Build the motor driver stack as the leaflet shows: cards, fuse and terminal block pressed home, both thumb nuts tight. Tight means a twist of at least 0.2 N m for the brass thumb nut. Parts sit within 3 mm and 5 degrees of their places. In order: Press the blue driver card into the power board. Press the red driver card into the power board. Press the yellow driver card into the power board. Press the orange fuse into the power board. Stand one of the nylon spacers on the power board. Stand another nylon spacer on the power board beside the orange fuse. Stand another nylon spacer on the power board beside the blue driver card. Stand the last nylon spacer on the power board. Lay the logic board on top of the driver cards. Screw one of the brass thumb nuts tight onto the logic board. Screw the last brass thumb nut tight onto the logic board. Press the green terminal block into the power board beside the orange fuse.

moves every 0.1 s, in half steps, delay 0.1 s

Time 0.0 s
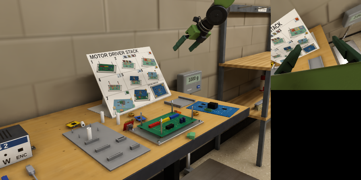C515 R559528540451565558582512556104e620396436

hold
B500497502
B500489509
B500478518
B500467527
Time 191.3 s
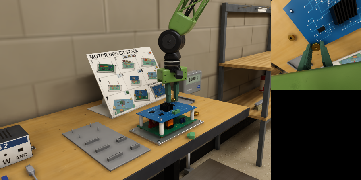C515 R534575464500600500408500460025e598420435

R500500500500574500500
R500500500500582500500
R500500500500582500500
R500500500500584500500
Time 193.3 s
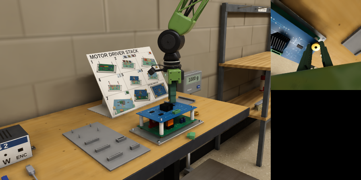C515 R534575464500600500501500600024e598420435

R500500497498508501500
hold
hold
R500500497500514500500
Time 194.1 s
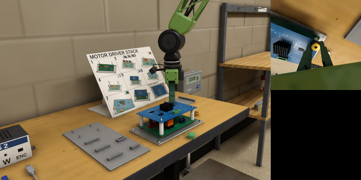C515 R534575464500600500520500598024e598420436

hold
R500500500
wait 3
R500500497500500500510
R502500499500500500507
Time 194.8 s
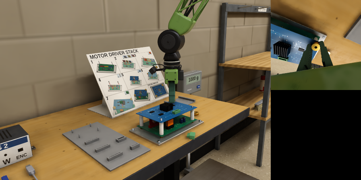C515 R534575464500600500521500598027e598420435

R500500500
hold
R500500500500498500500
R500500500500478500500
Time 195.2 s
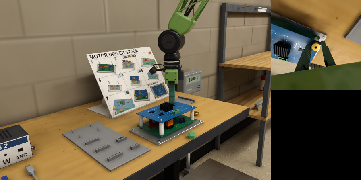C515 R534575464500600500520500598031e598420435

R499498498500454500500
R499498498500440500500
R502498499500438500500
R500500500500458500500
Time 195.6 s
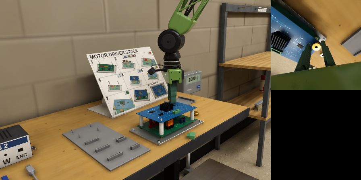C515 R534575464500600500481500598031e598420435

R500500500500482500500
hold
R500500500500500500469
hold
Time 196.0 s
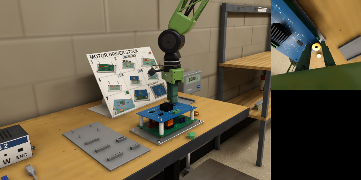C515 R534575464500600500473500596030e598420435

hold
hold
hold
hold
R502498499500506500500
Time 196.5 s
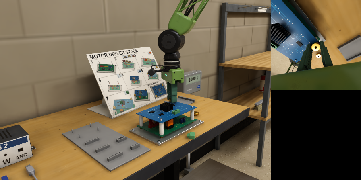C515 R534575464500600500473500596025e598420435

R500498497500510500500
hold
hold
R502498499498510501500
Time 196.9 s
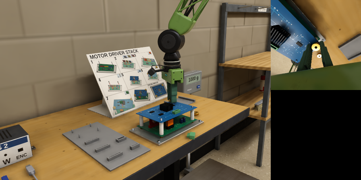C515 R534575464500600501477499597025e598420435

R502498499498516501500
R500498497500512500500
R500498497
hold
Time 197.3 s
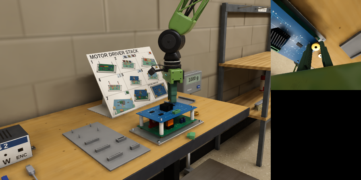C515 R534575464500600500484500599024e598420435

hold
R500498497500500500510
R500498497500500500508
hold
R500500500
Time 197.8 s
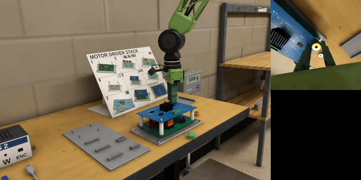C515 R534575464500600501484499599033e598420435

hold
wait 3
R500492500
R500484500
R504474499500494500500
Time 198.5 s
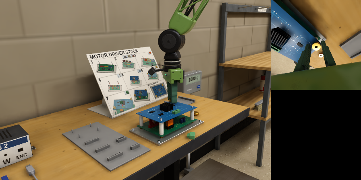C515 R534574464500600500484500599033e599419435

R510472500499484498500
R520476503499468498500
R525486507500452500500
R532498507500436500500
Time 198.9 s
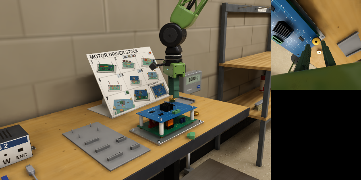C515 R537569465500600500468500595033e603415435

R539508507500426500500
R542516507500424500500
R543516509500422500503
R543516509500422500500
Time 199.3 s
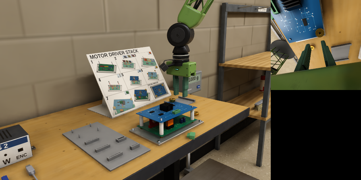C515 R545571466500600500424500565033e605413437

R543518506500422500500
R541518505500424500500
R539520507499428498500
R535526507499440498500
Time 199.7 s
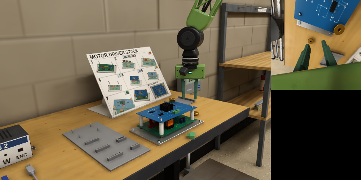C515 R554574467499600500401499513036e607412440

R525532504500452500500
R516536501500470500500
R508536501500484500500
R504528502
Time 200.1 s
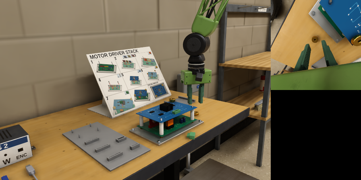C515 R559581468500600500401500483036e605416443

R501520502
R500510500
hold
hold
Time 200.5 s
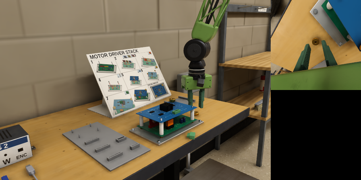C515 R559585469500600500402500482036e604418444

hold
hold
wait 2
R500510500
R500520500
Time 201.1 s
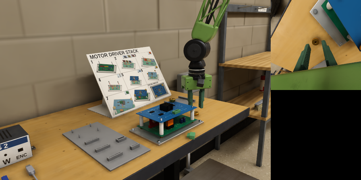C515 R559586469500600500402500482035e604418444

R500530500502500499500
R502530499
R500524497
R500514500
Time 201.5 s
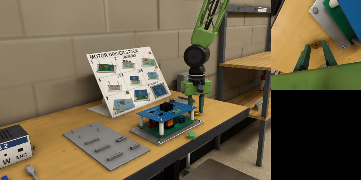C515 R559592468500600500402500482036e601423446

R500506500
hold
R500500500
R500498500500500500465
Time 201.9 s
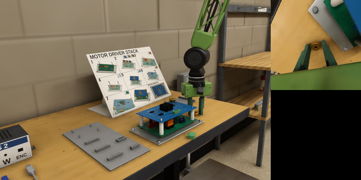C515 R559592468500600501402500482036e600423446

hold
hold
hold
hold
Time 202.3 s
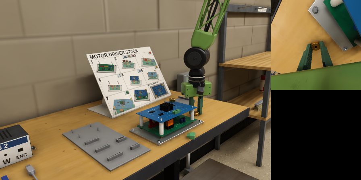C515 R559592468500600501402500482024e600423446

hold
R500494500
R500484500
R500464500
R499448498500498500500
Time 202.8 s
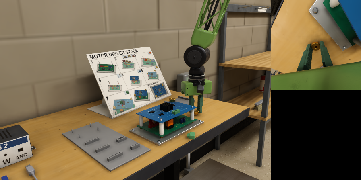C515 R559588468500600501402500482024e602420445

R495436493500492500500
R488432486499484498500
R477440475499470498500
R468454462500454500500
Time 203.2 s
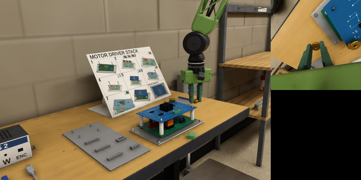C515 R556575465500600500405500469024e608412439

R458470451500440500500
R451480441500430500500
R448486437500426500500
R446486435500424500500
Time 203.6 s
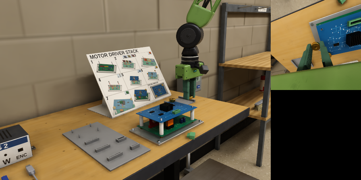C515 R546570454500600501431501428024e605410429

R448486437500424500500
R448486437498424501500
R448486437498424501500
R448486437500424500500
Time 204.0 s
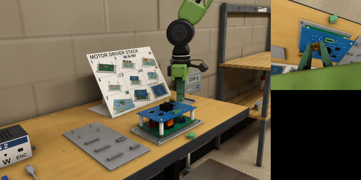C515 R535567440500600500480500402024e601410419

R446486435500424500500
R446486435500424500500
R449486438500426500500
R452490443500430500500
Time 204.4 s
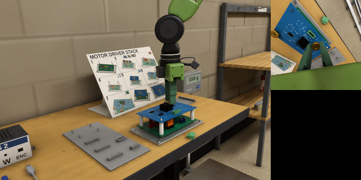C515 R524564426500600501535501406024e597412409

R462496453498442501500
R470502465498458501500
R482508478500476500500
R492510489500488500500
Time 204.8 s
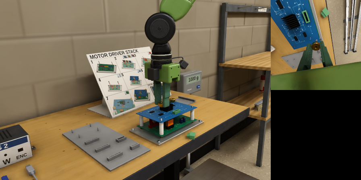C515 R518564418500600500564500423024e593414404

R498510497
R500508500
R500504500500500500500
hold
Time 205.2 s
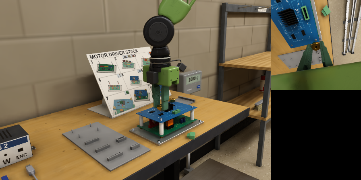C515 R517566418500600500565500424024e592415404

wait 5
R500510500
R500520500
R500530500
R500532500
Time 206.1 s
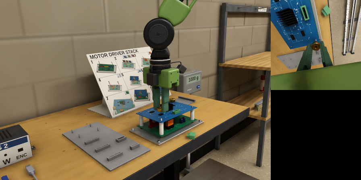C515 R517568418500600500565500424024e591417405

R500528500
R500518500
R500508500
R500506500
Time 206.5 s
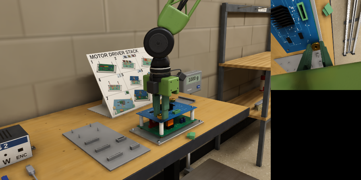C515 R517574418500600500565500424024e588420405

hold
hold
R500502500500534500500
R500502500500568500500
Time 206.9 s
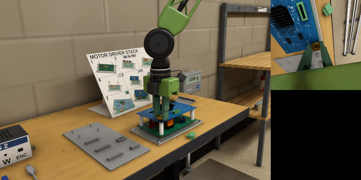C515 R517574418500600500563500423024e588420405

R500502500500582500500
R500502500500584500500
R500502500500584500500
R500502500500584500500
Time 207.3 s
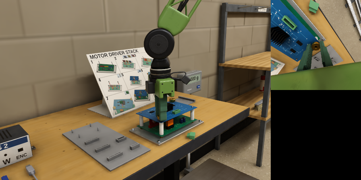C515 R517574418500600500509500400024e588420405

R500502500500582500500
R500502500500582500500
R500502500500584500500
R500502500500584500500
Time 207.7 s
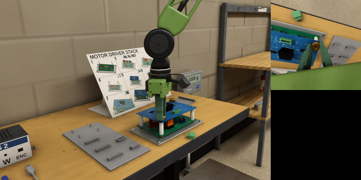C515 R517574418500600500451500413024e588420405

R500502500500584500500
R500502500500584500500
R500502500500582500500
R500502500500582500500
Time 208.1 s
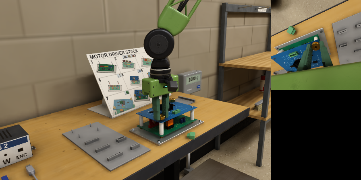C515 R517574418500600500409500458024e588420405

R500502500500584500500
R500502500500584500500
R500502500500582500500
R500502500500582500500
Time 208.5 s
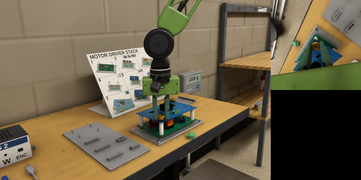C515 R517574418500600500402500518024e588420405

R500502500500582500500
R500502500500582500500
R500502500500584500500
R500502500500584500500
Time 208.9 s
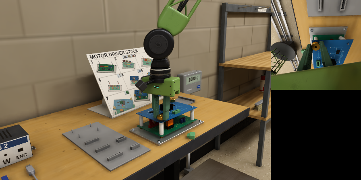C515 R518574418500600500429500571024e588420405

R500502500500582500500
R500502500500582500500
R500502500500578500500
R500502500500548500500
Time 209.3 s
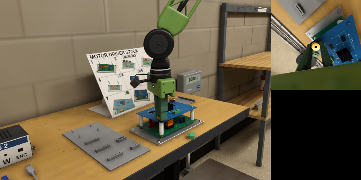C515 R518574418500600500482500598024e588420405

R500502500500518500500
hold
hold
R500502500500498500510
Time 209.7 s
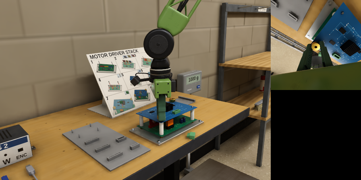C515 R518574418500600500498500600024e588420405

R500502500500498500508
hold
hold
R498500501500494500500
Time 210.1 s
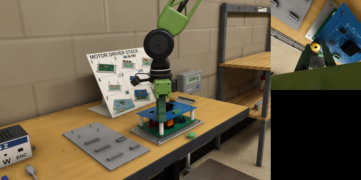C515 R518574418500600500497500600032e588421405

R498500501500466500500
R500500500500434500500
R502500499500420500500
R500500500500416500500
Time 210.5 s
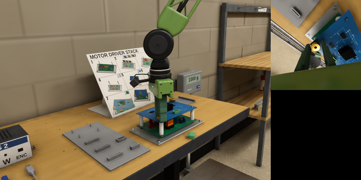C515 R517574418500600500465500594032e588421405

R500500500500416500500
R500500500500416500500
R500500500500418500500
R500500500500418500500
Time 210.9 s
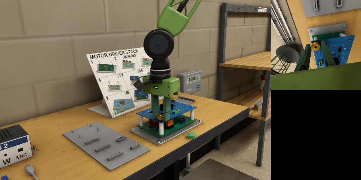C515 R517574418500600500417500556032e588421405

R500500500500416500500
R500500500500416500500
R500500500500416500500
R500500500500416500500
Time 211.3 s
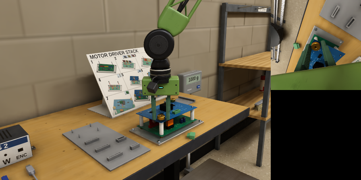C515 R517574418500600500400500498032e588420405

R500500500500418500500
R500500500499418498500
R500500500499416498500
R500500500500416500500
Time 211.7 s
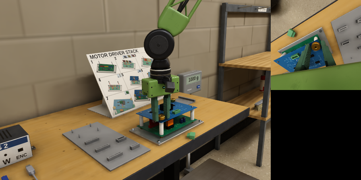C515 R517574418500600500420500441032e588421405

R500500500500416500500
R500500500500416500500
R500500500500418500500
R500500500500418500500
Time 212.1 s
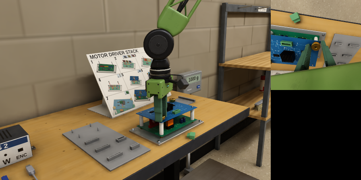C515 R517574418500600500469500405032e588420405

R500500500500416500500
R500502500500416500500
R500500500500416500500
R500500500500418500500
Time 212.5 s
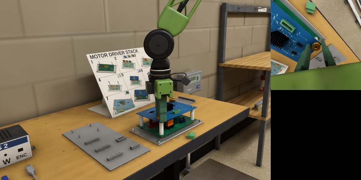C515 R518574418500600500530500405032e588421405

R500500500500418500500
R500500500500416500500
R500500500500416500500
R500500500500416500500
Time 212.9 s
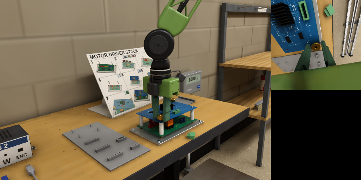C515 R517574418500600500580500440032e588421405

R500500500500416500500
R500500500500418500500
R500500500500418500500
R500500500500416500500
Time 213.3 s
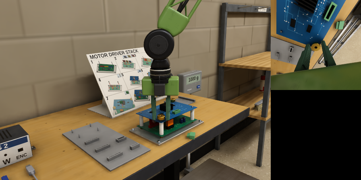C515 R518574418500600500600500497032e588420405

R500500500500416500500
R500500500500416500500
R500500500500416500500
R500500500500418500500
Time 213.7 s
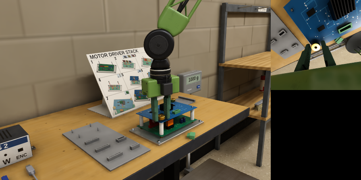C515 R518574418500600500583500556032e588421405

R500500500500440500500
R500500500500472500500
hold
R500500500500500500468
